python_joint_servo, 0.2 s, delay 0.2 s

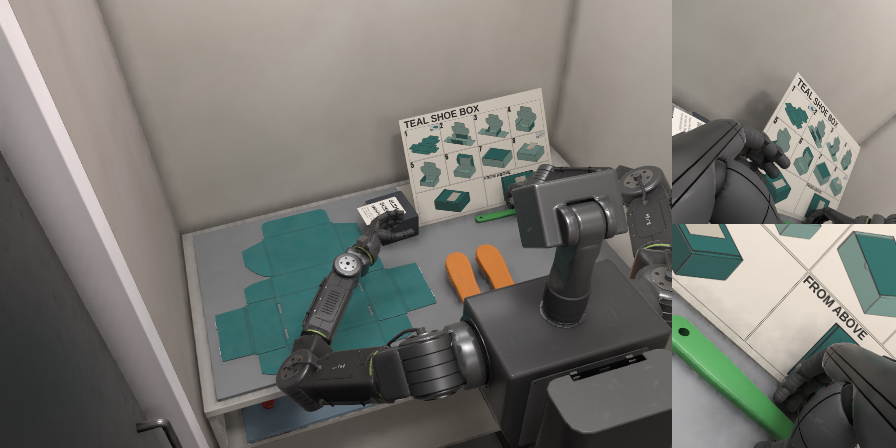R joints 89 36 -122 61 77 -28 44, 691 -287 25, 3 0 -100, 100 0 3, 34, tips 13 15 105, 17 61 105, 4 61 105, -10 62 102, -23 64 92. L joints 37 43 -46 95 132 -17 13, 581 77 184, 0 -100 0, -100 0 0, 54, tips 13 -6 104, 18 -72 105, 3 -72 105, -11 -73 102, -23 -74 91. Torso joints 729. Base. Camera -482 440 1203, 73 -13 -67, -26 -96 -9
right.servo_j([1.562, 0.625, -2.132, 1.072, 1.343, -0.484, 0.762])
right.gripper.move(0.034)
right.move_thumb(0.013, 0.015, 0.105)
right.move_index(0.017, 0.061, 0.105)
right.move_middle(0.004, 0.061, 0.105)
right.move_ring(-0.010, 0.062, 0.102)
right.move_little(-0.023, 0.064, 0.092)
left.servo_j([0.647, 0.747, -0.808, 1.652, 2.295, -0.304, 0.235])
left.gripper.move(0.054)
left.move_thumb(0.013, -0.006, 0.104)
left.move_index(0.018, -0.072, 0.105)
left.move_middle(0.003, -0.072, 0.105)
left.move_ring(-0.011, -0.073, 0.102)
left.move_little(-0.023, -0.074, 0.091)
torso.move(0.729)
base.move(0.000, 0.000, 0.000)

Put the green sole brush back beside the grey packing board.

right.servo_j([1.619, 0.665, -2.132, 1.153, 1.319, -0.526, 0.789])
right.gripper.move(0.032)
right.move_thumb(0.012, 0.017, 0.105)
right.move_middle(0.004, 0.061, 0.106)
right.move_little(-0.023, 0.063, 0.092)
left.servo_j([0.646, 0.748, -0.808, 1.653, 2.295, -0.303, 0.234])
left.gripper.move(0.053)
left.move_index(0.018, -0.073, 0.106)
left.move_little(-0.023, -0.073, 0.092)
